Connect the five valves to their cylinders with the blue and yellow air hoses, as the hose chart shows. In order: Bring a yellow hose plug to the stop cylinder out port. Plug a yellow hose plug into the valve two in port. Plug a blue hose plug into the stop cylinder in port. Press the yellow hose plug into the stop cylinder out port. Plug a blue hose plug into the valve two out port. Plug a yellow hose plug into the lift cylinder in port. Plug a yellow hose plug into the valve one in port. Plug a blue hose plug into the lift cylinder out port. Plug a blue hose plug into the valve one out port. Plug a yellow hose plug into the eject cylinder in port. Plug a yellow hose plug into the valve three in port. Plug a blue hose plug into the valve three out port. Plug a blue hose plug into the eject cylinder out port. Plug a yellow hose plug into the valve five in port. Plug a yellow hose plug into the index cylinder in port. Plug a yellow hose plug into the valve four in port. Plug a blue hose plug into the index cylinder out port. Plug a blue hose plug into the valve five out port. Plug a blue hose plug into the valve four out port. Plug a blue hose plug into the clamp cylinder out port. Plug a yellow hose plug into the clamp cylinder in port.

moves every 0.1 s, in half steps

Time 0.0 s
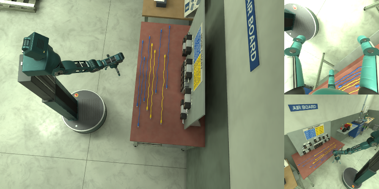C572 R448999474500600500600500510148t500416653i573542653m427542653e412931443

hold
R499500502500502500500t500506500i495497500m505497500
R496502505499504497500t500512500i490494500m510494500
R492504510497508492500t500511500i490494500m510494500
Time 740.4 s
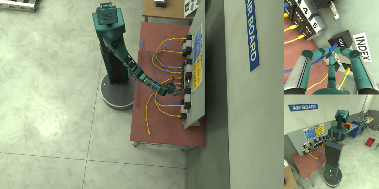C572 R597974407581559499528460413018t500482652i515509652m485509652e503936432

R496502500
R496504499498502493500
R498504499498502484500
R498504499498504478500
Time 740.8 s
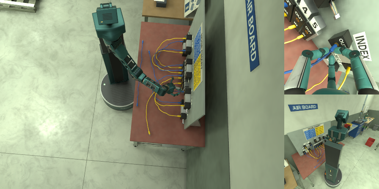C572 R597975407584555498525458413018t500483652i515509652m485509652e501938433

R498506499500504478500
R499506497500504478500
R501506498497504480500
R498508499497504480500
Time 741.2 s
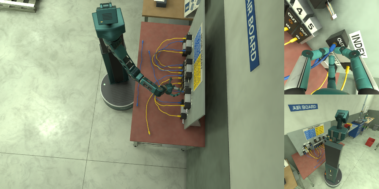C572 R597975406590543496517455412018t500483652i515509652m485509652e496942436

R498506499499504480500
R498504499499502487500
hold
hold
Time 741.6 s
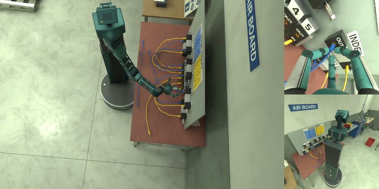C572 R597976406594532493510452413018t500482652i515509652m485509652e494944437

Rt500503500i498499500m502499500
Rt500505500i496498500m504498500
Rt500505500i496497500
Rt500504500i496498500m504498500
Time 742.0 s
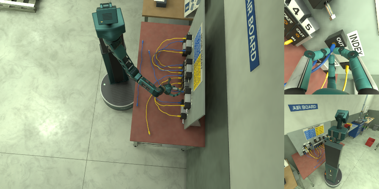C572 R597976406594532493510453413011t500486653i512507653m488507652e494944437

Rt500507497i492495496m508496496
Rt500502500i499499500m501499500
Rt500501500m501500501
Rt500501500i502501501m500500501
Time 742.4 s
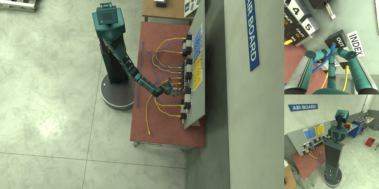C572 R597976406594532494510453413007t500488653i509505652m489506653e494944437

Rt500506497i495497497m506497497
Rt500509496i491495495m509495494
Rt500506497i494497497m507496496
Rt500505498i498499500m505497498
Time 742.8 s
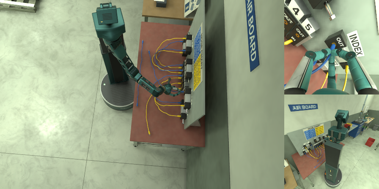C572 R597976406594532493510452413003t500489652i506503650m490506652e494944437

Rt500504498i499499500m504498498
Ri499500500
Rt500503498i501500500m503498498
R503502499t500503499i501501501m502499499
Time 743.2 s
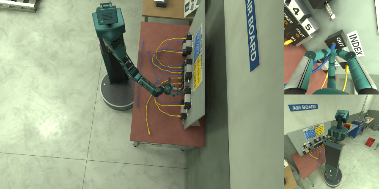C572 R597976406594532493510452413003t500488652i506503650m490506652e493944437

hold
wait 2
R503500499
R504500500t500502499i501500500m501499499
R506500500
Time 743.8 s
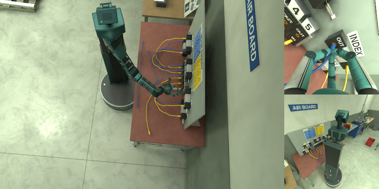C572 R597976406594532493510453413004t500488653i507504651m490506652e494944437

R511498500
R513496499m501499500
R515496500t500503499i499499500m503498499
R518498498t500504498i497498499m504497498
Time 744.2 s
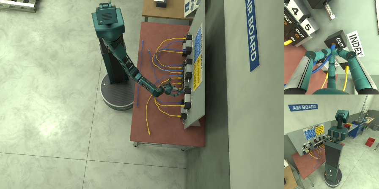C572 R598976406594533494510453412004t500489652i507504651m490506652e495943437

R520498499
hold
Rt500504499i497498498m505497498
Rt500506498i495497497m507496497
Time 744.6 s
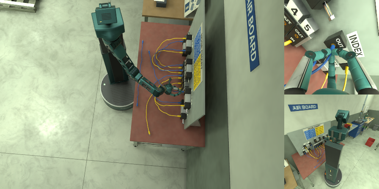C572 R598976406594533493510453412004t500489652i507504651m490506652e495943436

hold
hold
R520498497
R524498499
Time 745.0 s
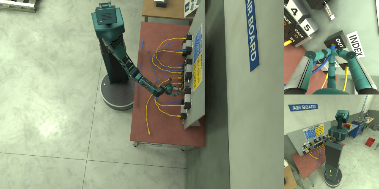C572 R598976406594533494511453412003t500489652i507504651m490506652e496943436

Rt500505498m506497497
hold
hold
Rt500506498m507496497
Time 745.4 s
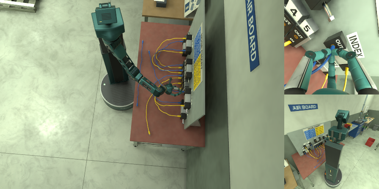C572 R599975407594533494511453412003t500489652i507504651m490506652e496942436

hold
hold
hold
hold
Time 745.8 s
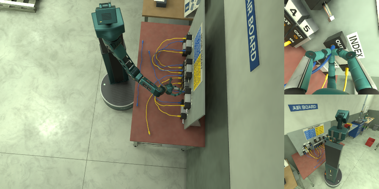C572 R600975407594533494511453412003t500489652i507504651m490506652e496942436

R508500497t500505498i496498498m506497497
R501500498t500503499i498499499m503498498
R494498500t500498500i503502501m499501500
R485492500500500500500t500495500i507504501m496502500
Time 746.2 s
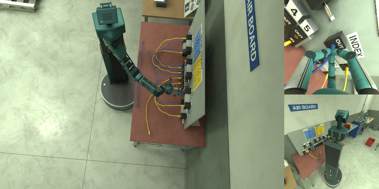C572 R599975407594533494510453413006t500488652i508504651m489506652e495943437

R478472502502500507500t500495500i508504501m496502500
R473454504501500513500t500496500
R467456507502500512500
R461474513502498507500t500499500
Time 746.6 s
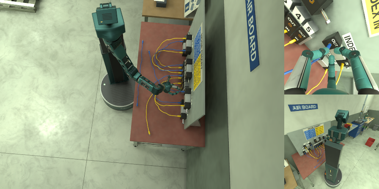C572 R592968408592539494514454412016t500483652i514508652m486508652e492945438

R452490530t500501500
R441500552499498502500t500501500
R430502569500496500500
R429500577
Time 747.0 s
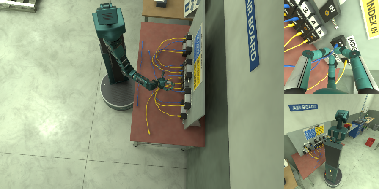C572 R579967419591541496516454412016t500484652i514508652m486508652e482952446

R434500575500496500500
R442502572500494500500
R448510568500492500500
R450520566501490503500
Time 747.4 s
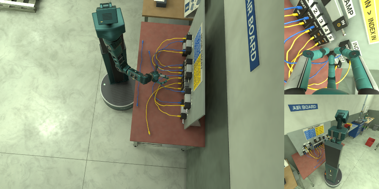C572 R566968434591541499520454413016t500484652i514508652m486508652e469957457

R452526567501488503500
R452530567499486502500
R451532569499486502500
R451536571500484504500
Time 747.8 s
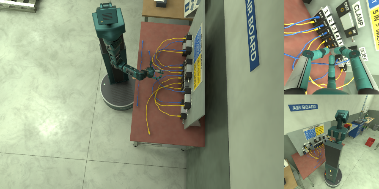C572 R556975449590543508529455416016t500484652i514508652m486508652e459958466

R453540570500482504500
R457542567500482504500
R458540567500482504500
R460538570500480506500
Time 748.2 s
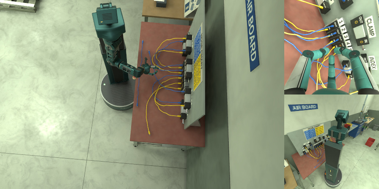C572 R546984464587546519541456420016t500484652i514508652m486508652e449957473

R457538571500478506500
R454538572499474504500
R451536575499470504500
R451534575499466504500
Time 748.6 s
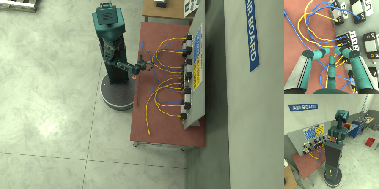C572 R536991480580549535557456430016t500484652i514508652m486508652e441956475

R454538574499464504500
R457542571499462504500
R463542567499460504500
R474538561499460504500
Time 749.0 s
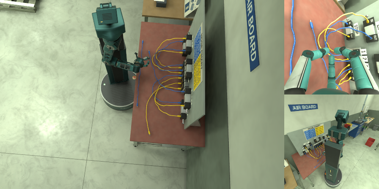C572 R527999495566551555575457450016t500484652i514508652m486508652e438955473

R485538554498464506500
R494536547497466503500
R501536541497466503500
R506534539497466503500
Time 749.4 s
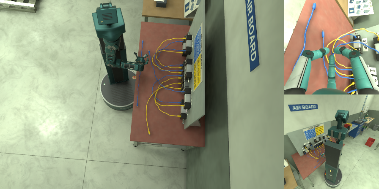C572 R526999505550554568586458471016t500484652i514508652m486508652e446957468

R509534538497466503500
R512536535495466502500
R514534531494464504500
R517532528494464504500
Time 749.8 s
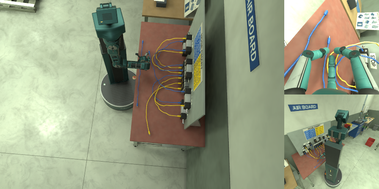C572 R527999512533556576591459492016t500484652i514508652m486508652e460958467

R520530525495466502500
R525530525493466502500
R527526519493468502500
R526522515495472502500
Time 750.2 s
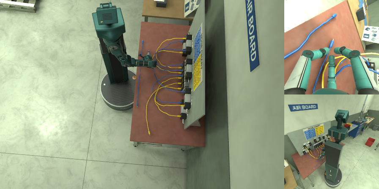C572 R532999518510560579590460518016t500484652i514508652m486508652e479955469

R520516508496480500500
R512510503497488501500
hold
hold
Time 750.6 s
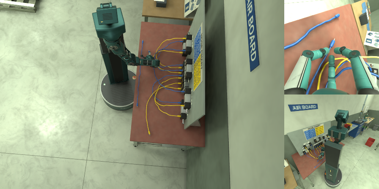C572 R534999519504561579588461526016t500484652i514508652m486508652e488952470

R500500500498500499500
hold
hold
R503500503500498500500t500503498i496498498m504498498
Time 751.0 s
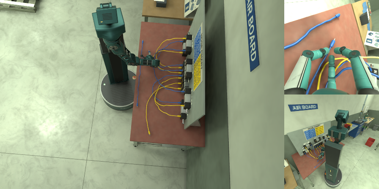C572 R534999519504562579588461526016t500484652i514508652m486508652e488952471

R504502506500496500500t500501500i499500500m500500501
R506506513498492499500t500503499i497498499m503498499
R505510519498490499500t500505498i493496497m507496497e535478514
R505512521498490499500t500499501i501501501m499500501
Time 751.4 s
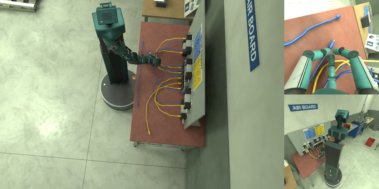C572 R535999521500562579587461531009t500487651i511506651m489506651e493950472

R504514517498494499500
R501514513500496500500t500496502m495503502
R501512509
R500510506
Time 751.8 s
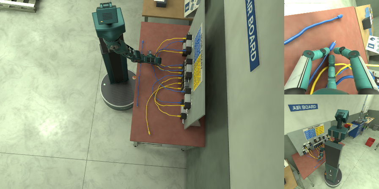C572 R535999524497562578586461534015t500485652i513508652m486508652e499946475

R499510504
R499506502
R499504502
hold
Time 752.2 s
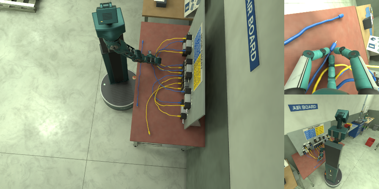C572 R535999525498562578586461534015t500484653i514508652m486508652e501945475

hold
hold
hold
hold
R498500499
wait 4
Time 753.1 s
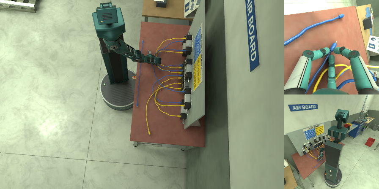C572 R535999525497562578586461534015t500484653i514508652m486508652e501945475

hold
R500502500
hold
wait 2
R500502506
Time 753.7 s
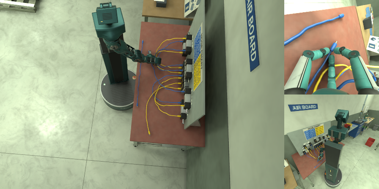C572 R535999525498562578586461534015t500485652i514508652m486508652e501945475

R502502512t500503500i498499500m502499500
Rt500505500i496498500m504498500
R501502503
Rt500505500i496497500m504498500
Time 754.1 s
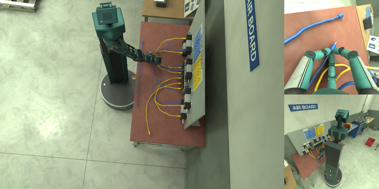C572 R535999526498562578586461534009t500488652i512507653m488507652e503944476

R500500500t500505500i496497500m504498500
Rt500505500i496497500m504497500
Rt500507500i495497500m505497500
R500502500t500502499i495497500m506496499
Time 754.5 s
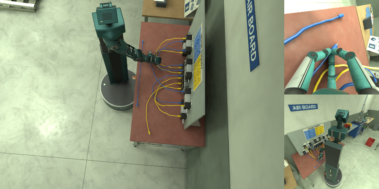C572 R535999526497562578586461534003t500491654i507504653m490506654e503944476

Ri495497499m507496498
Rt500507497i497498498m505497497
Rt500512495i491495494m511494493
hold
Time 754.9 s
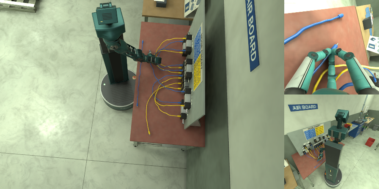C572 R535999526497562579585461534001t500491654i506503653m491505654e504943476

hold
hold
R500500500
R500496500
R499490502
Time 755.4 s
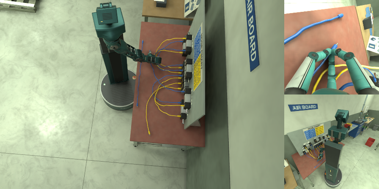C572 R535999526497562578586461534000t500491654i505503653m491505654e503944476

R499486502
hold
hold
hold
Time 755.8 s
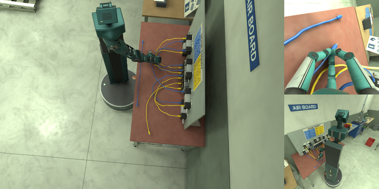C572 R535999526497562578586461534000t500491654i505503653m491505654e500946476

hold
hold
hold
R497494497500504500500
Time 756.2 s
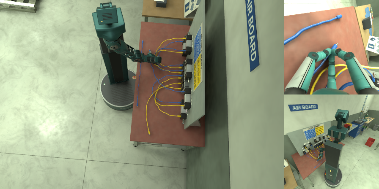C572 R535999526498562578586461534000t500491654i505503653m491505654e500945476

R494488493500508500500
R488480487503516499500
R484472481504522500500
R480466475504528500500
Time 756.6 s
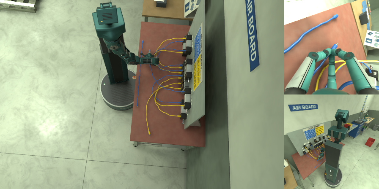C572 R534999524506561579589460524000t500491654i505503653m491505654e488952472

R481462471504532500500
R482462469506534500500
R487464467507534498500
R490466466505534498500
